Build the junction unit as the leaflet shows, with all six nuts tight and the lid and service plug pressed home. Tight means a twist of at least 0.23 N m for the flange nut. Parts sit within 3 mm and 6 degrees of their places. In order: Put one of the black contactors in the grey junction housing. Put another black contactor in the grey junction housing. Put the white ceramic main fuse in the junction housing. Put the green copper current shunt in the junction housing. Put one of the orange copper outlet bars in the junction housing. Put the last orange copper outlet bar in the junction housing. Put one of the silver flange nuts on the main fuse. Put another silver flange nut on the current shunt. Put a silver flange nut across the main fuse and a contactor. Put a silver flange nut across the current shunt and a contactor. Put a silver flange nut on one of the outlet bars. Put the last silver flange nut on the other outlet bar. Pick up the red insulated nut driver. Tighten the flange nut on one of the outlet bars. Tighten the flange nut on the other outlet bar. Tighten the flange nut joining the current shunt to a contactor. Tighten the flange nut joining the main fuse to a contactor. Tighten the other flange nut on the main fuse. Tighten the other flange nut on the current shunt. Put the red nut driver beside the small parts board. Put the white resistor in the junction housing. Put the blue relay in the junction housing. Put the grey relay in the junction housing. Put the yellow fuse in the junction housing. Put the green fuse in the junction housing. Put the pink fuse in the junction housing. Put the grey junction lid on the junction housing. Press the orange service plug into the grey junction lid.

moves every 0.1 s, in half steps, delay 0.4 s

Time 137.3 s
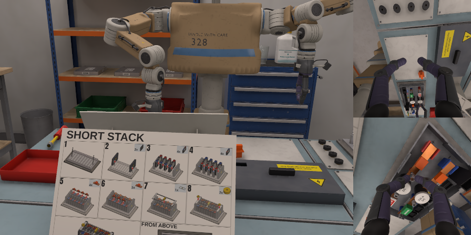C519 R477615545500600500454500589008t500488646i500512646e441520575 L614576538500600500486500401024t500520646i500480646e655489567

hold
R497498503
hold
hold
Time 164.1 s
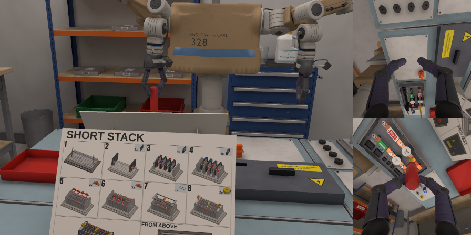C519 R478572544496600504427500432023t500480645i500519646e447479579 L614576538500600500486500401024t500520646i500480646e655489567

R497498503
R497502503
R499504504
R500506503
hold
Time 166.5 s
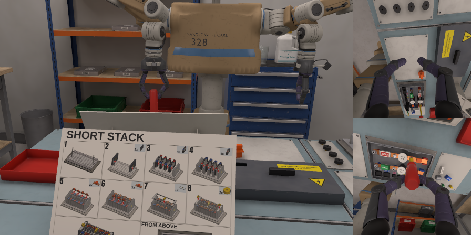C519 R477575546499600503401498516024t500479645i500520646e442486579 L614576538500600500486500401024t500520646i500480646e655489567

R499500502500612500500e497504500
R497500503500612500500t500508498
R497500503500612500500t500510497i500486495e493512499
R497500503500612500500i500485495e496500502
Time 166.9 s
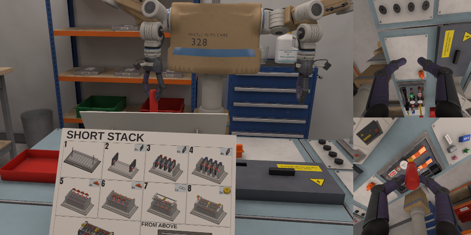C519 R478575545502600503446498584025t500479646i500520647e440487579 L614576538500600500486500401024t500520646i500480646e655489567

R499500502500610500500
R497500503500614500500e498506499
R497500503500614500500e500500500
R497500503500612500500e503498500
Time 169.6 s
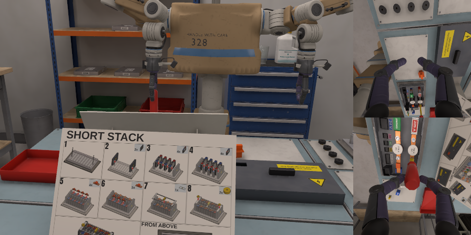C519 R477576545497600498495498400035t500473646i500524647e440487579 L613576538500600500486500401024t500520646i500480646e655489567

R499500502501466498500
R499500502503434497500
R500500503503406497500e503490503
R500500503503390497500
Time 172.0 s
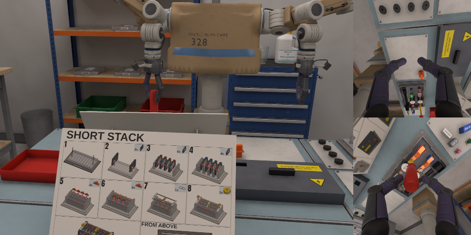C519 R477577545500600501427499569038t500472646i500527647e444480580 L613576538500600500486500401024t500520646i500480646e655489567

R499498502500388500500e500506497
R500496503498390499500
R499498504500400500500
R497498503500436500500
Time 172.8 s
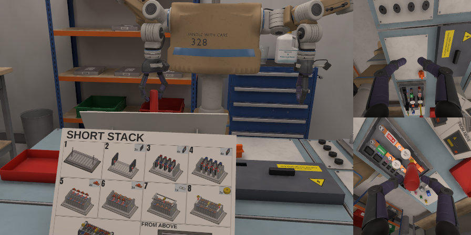C519 R477577545500600500428500431038t500472646i500527647e444479581 L614576538500600500486500401024t500520646i500480646e655489567

Rt500504500i500495500
R500498503
R502498501500502500500t500504500
R502498501500512500500t500504500i500496500
R500498503498528499500i500495499
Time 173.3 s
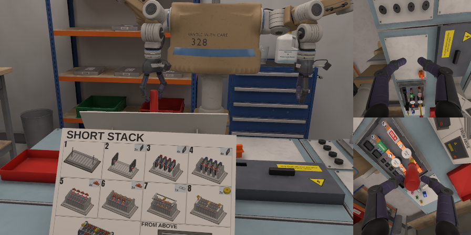C519 R477577545500600500429500430037t500473646i500527647e444479581 L614576538500600500486500401024t500520646i500480646e655489567

R499498504498562499500t500513496i500479493
R499498504500594500500t500523490i500465483
R499498502500608500500t500526488i500464480
R499498502500612500500t500523490i500468484
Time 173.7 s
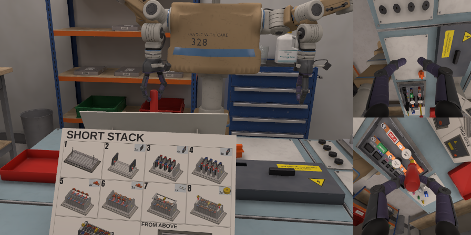C519 R478577545500600500424500435028t500477646i500522647e444479580 L614576538500600500486500401024t500520646i500480646e655489567

R500496503500612500500t500519493i500473488
R500496503500610500500t500517494i500476490
R499496504500612500500t500515495i500479492
R499496504500614500500t500514495i500480492
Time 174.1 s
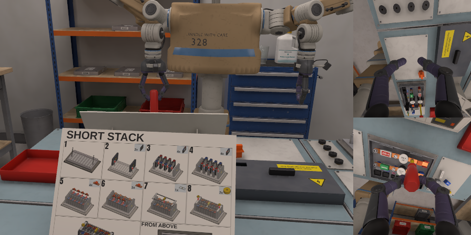C519 R477577545500600500400500509023t500479645i500519646e442483580 L613576538500600500486500401024t500520646i500480646e655489567

R500498503500612500500t500513495i500482493e501510496
R500498503500612500500t500511496i500484494e507496498
R499498504502610501500t500510497i500485495
R499498502500614500500i500486495e503504497
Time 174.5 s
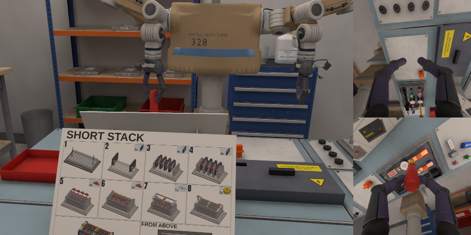C519 R477577545500600500431500572024t500479646i500519646e440486579 L613576538500600500486500401024t500520646i500480646e655489567

R499498502500612500500e507496498
R497498503500612500500t500509497i500487496
R499498504500612500500i500488496e504500498
R499498504500614500500
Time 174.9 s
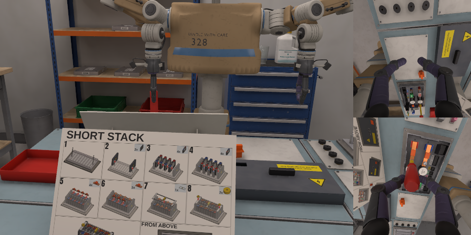C519 R478577545500600500518500598024t500479646i500520646e440487579 L614576538500600500486500401024t500520646i500480646e655489567

R500498503500612500500t500508497e504506495
R499498502500612500500i500489496e507498498
R497498503500614500500
R497498503500612500500t500509497i500488496e501502498
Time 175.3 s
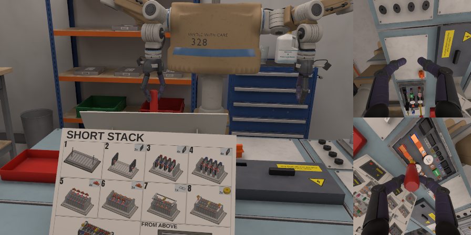C519 R478577545500600500585500553025t500479646i500520646e440487579 L614576538500600500486500401024t500520646i500480646e655489567

R497498503500612500500t500510497i500486495e504496498
R500498503500614500500t500512496i500484494
R500498503500610500500e501502498
R497498503500610500500e503498500
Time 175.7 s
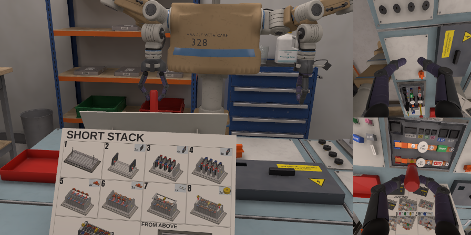C519 R477577545500600500596500473025t500479646i500520646e440487579 L614576538500600500486500401024t500520646i500480646e655489567

R499498504500610500500t500511496
R499498504500604500500
R497498503500568500500
hold
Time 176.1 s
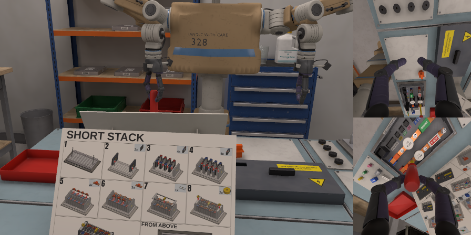C519 R477577545500600500544500410024t500479646i500520646e440487579 L614576538500600500486500401024t500520646i500480646e655489567

hold
hold
Rt500506498i500492497
R500496503t500501500i500499500
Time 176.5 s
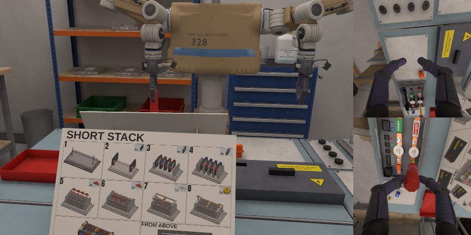C519 R477577545500600500495500400024t500479646i500520646e439489578 L613576538500600500486500401024t500520646i500480646e655489567

Rt500498500i500502500
Rt500496500i500504500
Rt500495500i500504500
hold
Rt500498500i500503500
hold
R499498504500492500500
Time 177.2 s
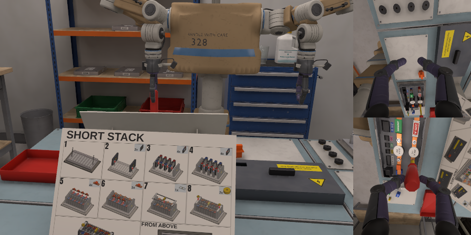C519 R478577545500600500496500400030t500476646i500523646e439489578 L614576538500600500486500401024t500520646i500480646e655489567

R499498504500478500500t500499500e506492499
R499498502498450499500
R499498502498418499500
R497498503500398500500
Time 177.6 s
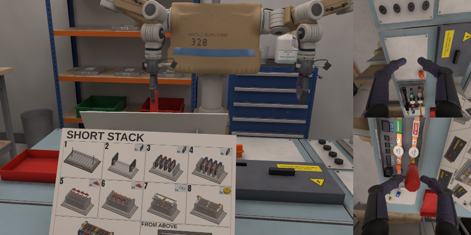C519 R478577545500600501496501400036t500473646i500526646e439489578 L614576538500600500486500401024t500520646i500480646e655489567

R497498503500390500500e513482500
R499498502500388500500
R500498503500390500500
R499496504500388500500
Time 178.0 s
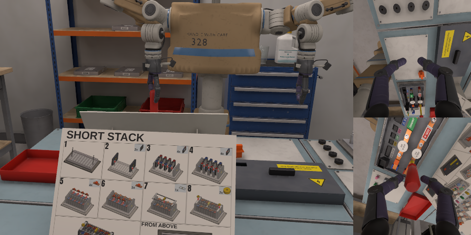C519 R477577545500600500551500414038t500472646i500527646e440487579 L613576538500600500486500401024t500520646i500480646e655489567

R499496504500390500500e514484502
R497498503500386500500
R497498503500390500500
R499498502498388499500
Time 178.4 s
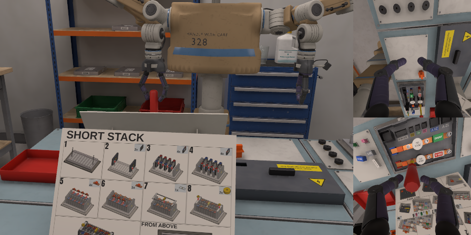C519 R478577545500600500598500479038t500472646i500527646e442483579 L614576538500600500486500401024t500520646i500480646e655488567

R500498503500386500500e504498498
R500496503500388500500e500506497
R499498502500388500500
R497498503500388500500e501502498
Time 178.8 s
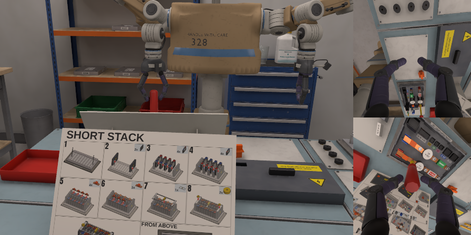C519 R477577545500600500581500559038t500472646i500527646e444480580 L614576538500600500486500401024t500520646i500480646e655489567

R499496504500388500500
R499498504500388500500e501500498
R499498502500388500500e497508497
R499498502498388499500
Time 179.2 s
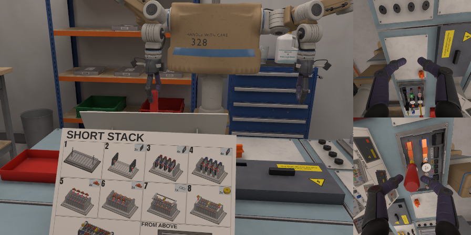C519 R478577545500600500510500599038t500472646i500527646e444480580 L614576538500600500486500401024t500520646i500480646e655489567

R497498503500386500500e500506497
R499498504500388500500
R499498504500390500500
R500498503500388500500e501502498
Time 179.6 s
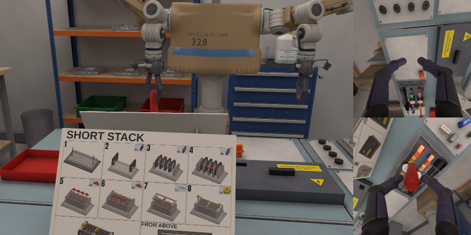C519 R478577545500600500433500575038t500472646i500527646e444480580 L614576538500600500486500401024t500520646i500480646e655489567

R499498502500388500500
R499498502500390500500e500504497
R497496503500390500500
R497498503501412498500
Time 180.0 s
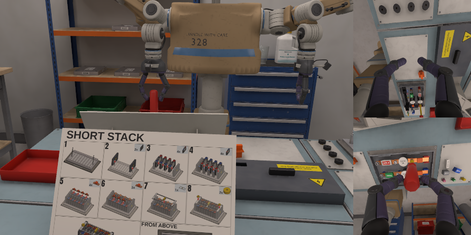C519 R478577545500600500400500500038t500472646i500527646e444480580 L614576538500600500486500401024t500520646i500480646e655489567

R500498503500456500500
hold
hold
R497498503
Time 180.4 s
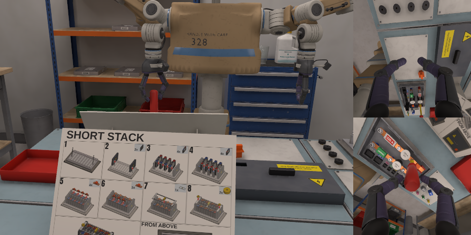C519 R477577545500600500428500431038t500472646i500527646e444480580 L613576538500600500486500401024t500520646i500480646e655489567

Rt500504500i500495500
hold
R500498503500506497500t500504500
R500498503500518497500t500504500i500496500
R499498504500544500500t500507498i500489497
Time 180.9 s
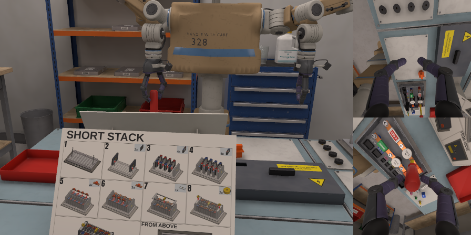C519 R478577545500600500431500428037t500473646i500526646e444479580 L614576538500600500486500401024t500520646i500480646e655489567

R497498503500580500500t500517493i500474489
R499498502500604500500t500525488i500463480
R500498503500610500500t500522491i500468484
R500496503500610500500t500520492i500470486
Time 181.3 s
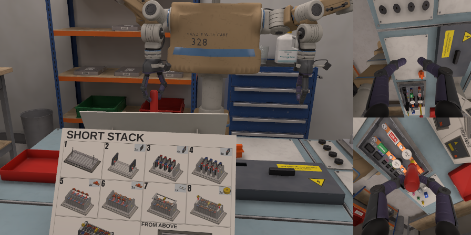C519 R478577545500600500420500440027t500478646i500521647e443480580 L613576538500600500486500401024t500520646i500480646e655489567

R499496504500612500500i500472487
R499496504500614500500t500518493i500473488
R500496503500612500500
R500498503500612500500t500517494i500474489e502512494
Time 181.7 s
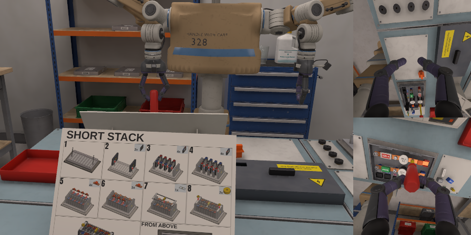C519 R478577545501600500401501515023t500479645i500519646e441484580 L613576538500600500486500401024t500520646i500480646e655489567

R500498503502612501500i500475489e508498496
R499498504502612501500
R500496503500610500500t500516494i500476490e503506497
R497496503500614500500e506496499
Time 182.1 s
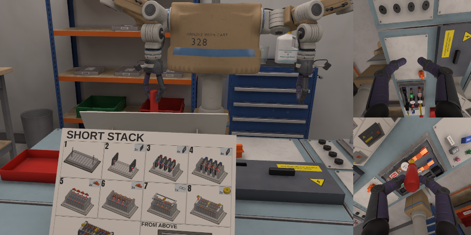C519 R478577545500600499446501584024t500479645i500519646e440488579 L613576538500600500486500401024t500520646i500480646e655488567

R497498503500612500500t500515495i500477491
R500498503500612500500e503504497
R500496503500614500500i500478491e507496498
R499498504500612500500t500514495
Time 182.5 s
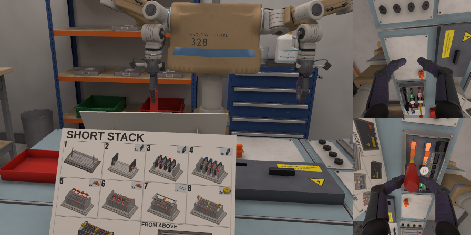C519 R478577545500600500526500596024t500479645i500519646e440487579 L613576538500600500486500401024t500520646i500480646e655489567

R499498504500614500500t500513495i500480492e504500498
R497498503500612500500i500481493
R499498502500610500500t500512496e503504497
R499498502500614500500i500482493e504498498
